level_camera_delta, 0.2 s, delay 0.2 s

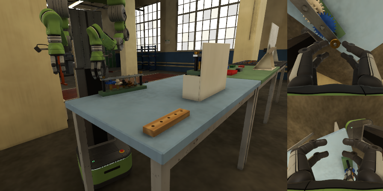R -421 97 794, 1 100 1, -40 0 92, 35, tips 18 -26 130, 18 25 131, -18 25 131, -18 -25 131. L -274 139 961, 0 100 0, -11 0 -99, 34, tips 18 25 146, 18 -25 147, -18 -25 147, -18 25 146. Base. Camera 1118, -1 27 96, 100 3 0

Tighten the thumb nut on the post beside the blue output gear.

R500500500500500500501t500500500i500500500m500500500r500500500 L500500494500464500499i500500500m500500500r500500500 B500500500
